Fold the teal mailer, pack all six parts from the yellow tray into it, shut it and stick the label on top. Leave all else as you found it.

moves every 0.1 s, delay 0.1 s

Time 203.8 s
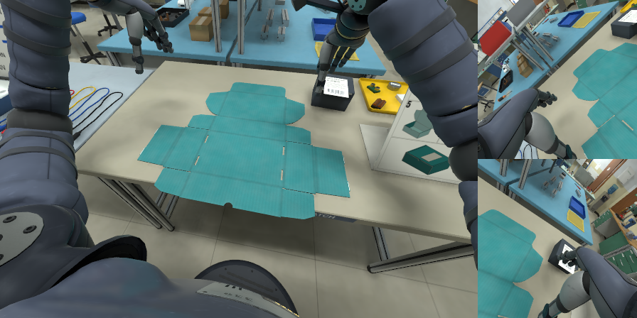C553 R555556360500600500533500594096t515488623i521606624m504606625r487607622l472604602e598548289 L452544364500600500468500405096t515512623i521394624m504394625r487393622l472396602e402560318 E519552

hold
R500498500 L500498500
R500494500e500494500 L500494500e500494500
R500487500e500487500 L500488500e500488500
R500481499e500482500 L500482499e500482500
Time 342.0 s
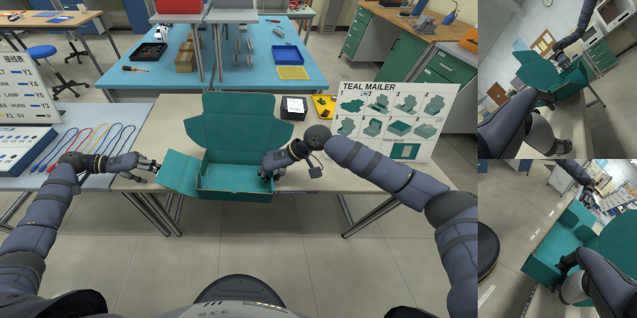C551 R531631336500600500400500504004t515537623i522556623m506556623r490544556l478542551e612583285 L426630341563577512424564485065t515493625i524413625m507413626r490460566l479461560e391604260 E502550

L518482500503500484500
L522478500502500488500
Rt502520492 L525477500501500492500
Rt502519493m500495498 L526479500501501495500
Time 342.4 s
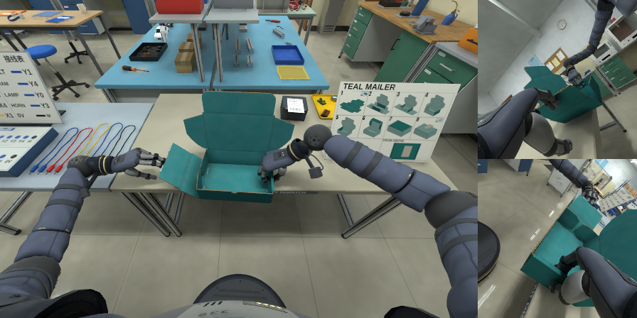C551 R531631336500600500400500504004t515536623i523556624m505556623r490544556l478542551e612583285 L435622341573566514435575487065t515493625i524413625m507413626r490460566l479461560e395609258 E502550

L529482500501502496500m500499500e505504500
Rt502518493i499492496m500496498 L531485501500504496500e506504504
Rt502518494i499493497 L532487501500506497500e509504509
L534489501500507498500e511504513
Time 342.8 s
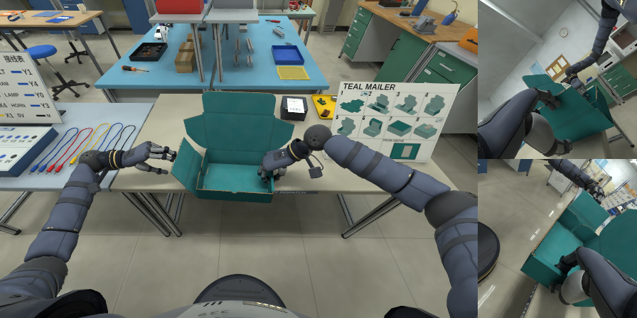C551 R531631336500600500400500505005t515536624i523556623m505556623r490544555l478542551e612583285 L450614341578562509438578492065t515493625i524414625m506413626r490460566l479461560e398610260 E502550

Rt502520492i499491497m500495498 L536490501500508501500
L537493501500509505500
L537497502500511510500i500498501
L533502502500510515500
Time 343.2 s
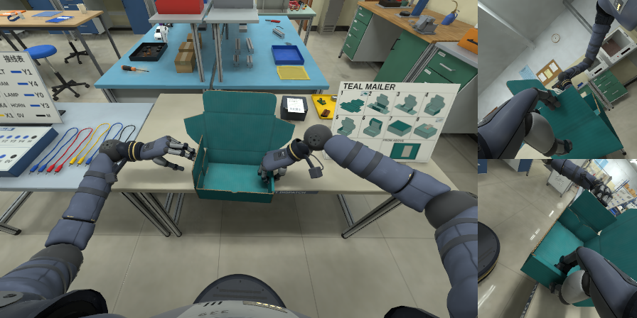C551 R531631336500600500400500505004t515536624i523555624m506556623r490543555l478542551e613583285 L463612341573568499432573500065t515493625i524414625m506412626r490460566l479461560e403610269 E502550

L525505501501505519500
L517508500501501522500
L511510500501500523500i500497500
L507513500502500522500
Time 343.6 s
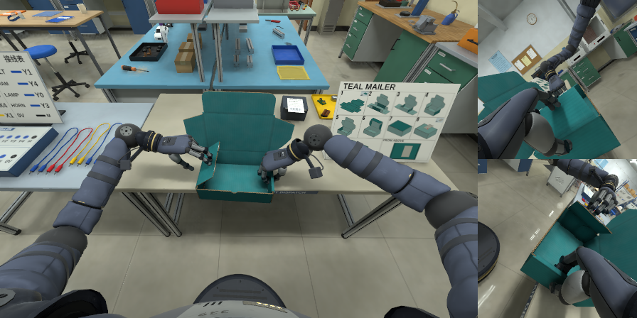C551 R531631337500600500400500505004t515536624i523555624m506556623r490544555l478542551e613583285 L471616341545589497411545505067t515493625i524411626m507412625r490460566l479461560e402605276 E502550

Rt502519493i498492496 L504518500502500519500i500499499m500501500
L503522500501500518500i500501499
L504521500501500520500
Rt503521492i499491496 L503518501501500521500i500501500m500503500
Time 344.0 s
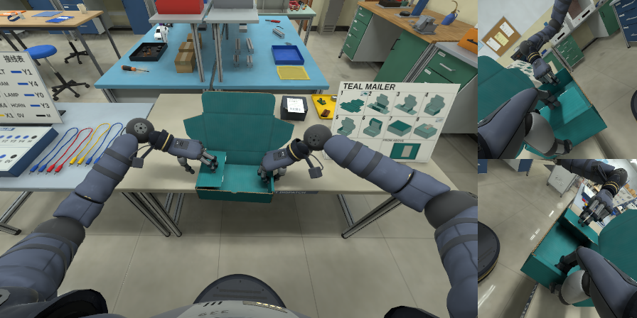C551 R531631336500600500400500504005t515536624i522555623m506556623r490544555l478542551e612583285 L472624340522598499403522506067t515494625i524412625m506411625r490460566l479461560e401602280 E502550

Rt503523491i499490496m500494497 L498513501501499519500
L495508502501499515500
L496504501501500508500
Rt503522491 Lm499503500
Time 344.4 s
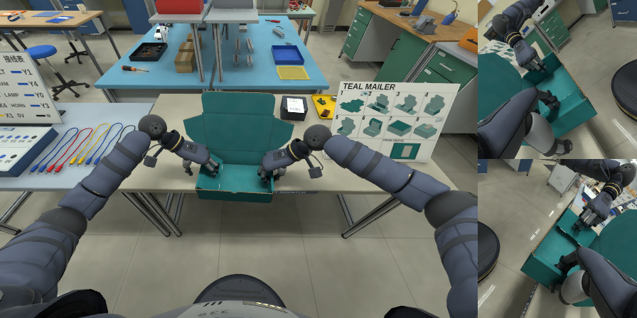C551 R531631336500600500400500504004t515536624i523555623m506555623r490544555l478542551e612583285 L470627341501600500400501505067t515494625i524412625m507411625r490460566l479461560e402599283 E502550

Li500501500
hold
L500502501500500503500t500494500m500501500
L502502501500500511500t500498500i500502500m500502500
L504502501501500517500t500494500i500505501m500504500r500500499l500500499
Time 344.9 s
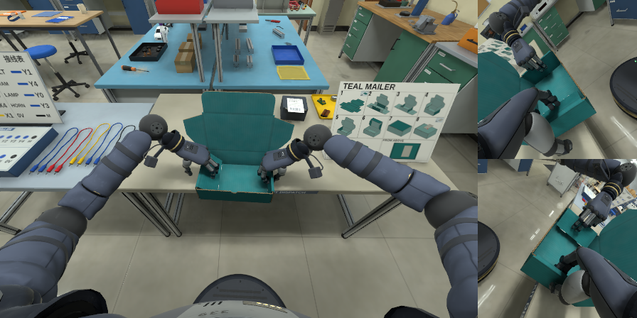C551 R531631337500600500400500504004t515536624i523555623m506555623r490544555l478542551e612583285 L470628341497600500400497505064t515491625i524412625m506412625r490460566l479461560e403598285 E502550

L506503501501500519500t500494500i500506501m500505500r500500498l500500498
Rt503521492m500495498 L505503500501500519500i500505500m500505500
L504503500501500519500t500495500i500505500m500504500l501499499
L503504500501500517500t500495499i500505499m500505499r500500499
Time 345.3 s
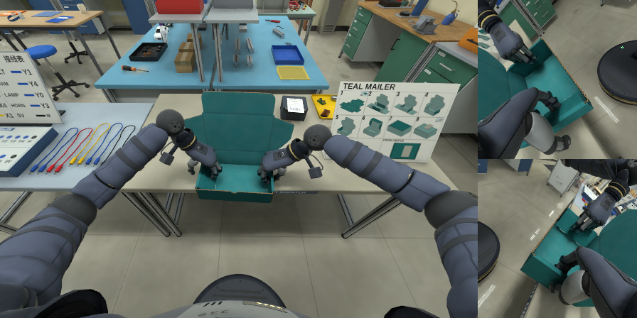C551 R531631336500600500400500504004t515536624i523555623m506555623r490544555l478542551e612583285 L471628340470595502405470505053t515485625i524418626m506417625r490460564l478461558e409595293 E502550

L502507501501500511500t500495499i500505499m500505499
L500510501500500505500t500495500i500505500m500505500
Rt503520492i498491496 L499511500t500496499i500504500m500504500l500500499
L498510500500500499500t500504500i500500501m500501501r500500502l500500502
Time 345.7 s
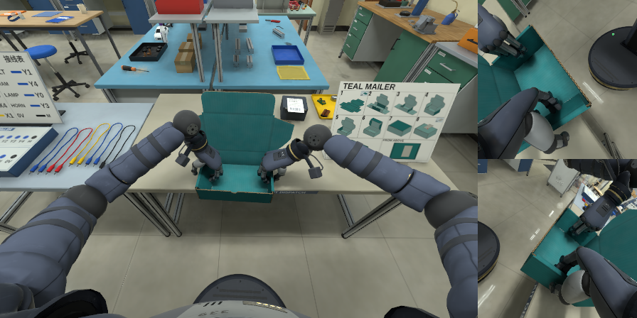C551 R531631336500600500400500504004t515536624i523555623m506556623r490544555l478542551e612583285 L471631340457590502410457505040t515478624i524424625m506423624r490460563l479460557e411595295 E502550

hold
Lt500505501m500500501r500500502
Lr500500501l500501501
Rt503521492i499490496
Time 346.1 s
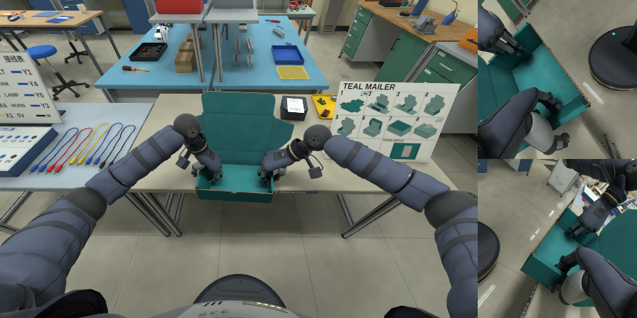C551 R531631336500600500400500504004t515536624i523555623m506556623r490544555l478542551e612583285 L471632340459591503409459505046t515484624i524422626m506422625r490460566l479461560e411596294 E502550

Lt500495500m501500500
Lm501500500
Lt500495500m500500499
Lt500496500m499500500
Lt500496500
Rt503520493 Lt500496500
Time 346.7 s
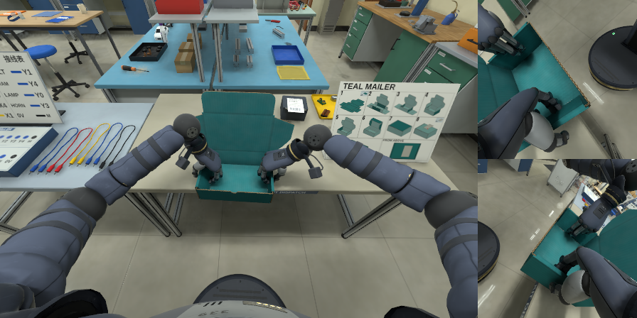C551 R531631336500600500400500504004t515536624i523555623m506556623r490544555l478542551e612583285 L471633340459591503409458505041t515477624i524422626m506421625r490460566l479461560e411596294 E502550

Lt500496500
Lt500496500
Rt503519493i498491496 Lt500496500
Rt503518493m500496498 Lt500496500
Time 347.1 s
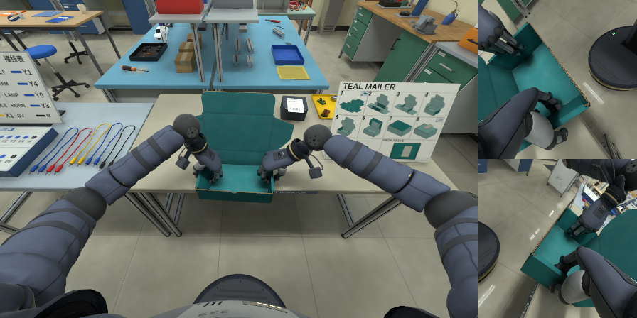C551 R531631336500600500400500504005t515536624i523555623m506556623r490544555l478542551e612583285 L471633340459591503409459505035t516472624i524422626m506421625r490460566l479461560e411596294 E502550

Lt499499500
Lt500495498i500505499m500504499r500500499l500500499
Rt503520492i498490496m499495498 Ll500499498
Rt503521492 Li500505499r500500498
Rt503522492m499494498 Lt500497499i500505499m500505499
Rt503522491i499489495 Lt500496499i499506499r500500498l501500499
Lt500495499m500506499l501500498
Rt503520492i499490496 Lt500494499i499506500
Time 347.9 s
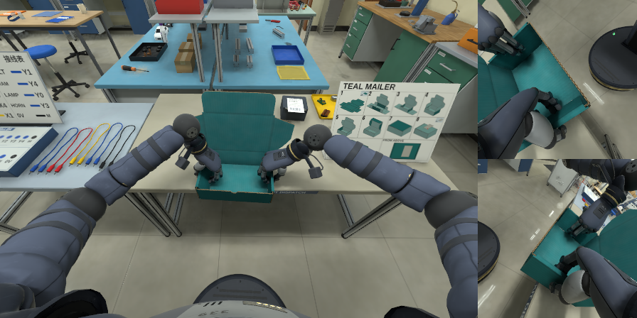C551 R531631336500600500400500504004t515536624i523555623m506555623r490544555l478542551e612583285 L471633340459591503409459505030t516468623i523424625m506422625r490460563l479460557e411596294 E502550

Lt500493499i500507500m500507499r500499499l500500499
Rt503519493m500495498 Lt501492498
Rt503518493i498491496m500496498 Lt501491498i499508499m500508499r500499499l500500499
hold
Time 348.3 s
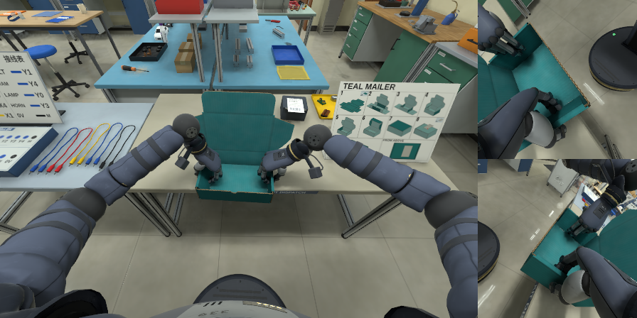C551 R531631336500600500400500504005t515536624i523555623m506555623r490544555l478542551e612583285 L471633340459591503409459505029t516467623i524424626m506422625r490459562l479460556e411596294 E502550

Lt501490497i499509498m500509498r500500499
Rt503519493
Rt503520492i498490496m500495498 Lt501488496i499511498m500510497
Lt501487496m500510497r499500499l500499499
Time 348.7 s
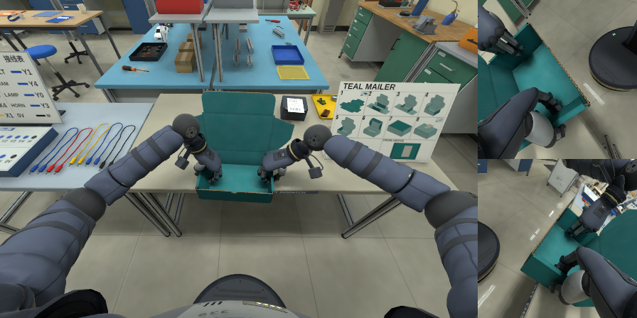C551 R531631336500600500400500504005t515536624i523555623m506555623r490544555l478542551e612583285 L471633340459591503409459505026t516466623i523426625m506424625r490459561l479460555e411596294 E502550

hold
Lt501485495i499510498m500510497
Lt501484495i499511498r500499499
Rt503521492 Lt502483494m499510498
